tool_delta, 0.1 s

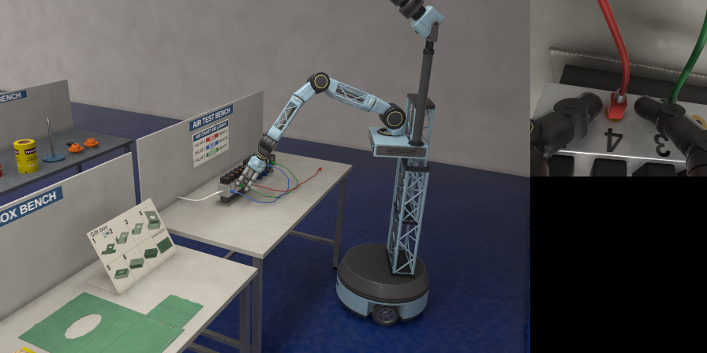R -82 1146 2780, -43 89 13, -30 0 -95, 29, tips 0 -27 175, 30 114 166, 0 25 178, -30 113 166. Base. Camera 1247, 1 37 93, 100 -2 0

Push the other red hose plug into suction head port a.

R502501491501501501499t500501500i500510492m500500501r500511492
